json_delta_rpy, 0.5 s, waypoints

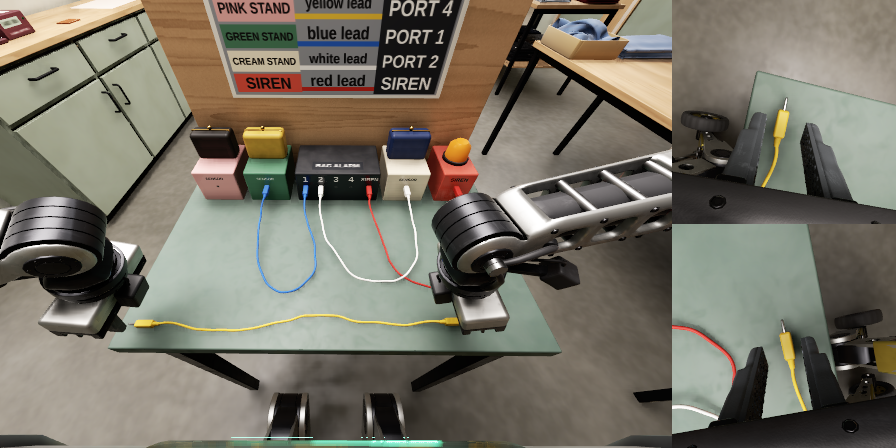R 260 -203 65, 0 -34 -94, -100 0 0, 30. L 254 332 65, 0 34 -94, 100 1 0, 30. Base. Head 0 50. Camera 117 0 448, 64 0 -77, 0 -100 0

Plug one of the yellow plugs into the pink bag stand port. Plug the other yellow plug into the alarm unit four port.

{"right": {"position": {"x": -0.3, "y": -0.5, "z": -13.6}, "rotation": {"roll": 0.0, "pitch": -0.4, "yaw": 0.0}, "grip": 0.28}, "left": {"position": {"x": 0.6, "y": 0.0, "z": -12.6}, "rotation": {"roll": 0.0, "pitch": 0.0, "yaw": -0.1}, "grip": 0.30}}
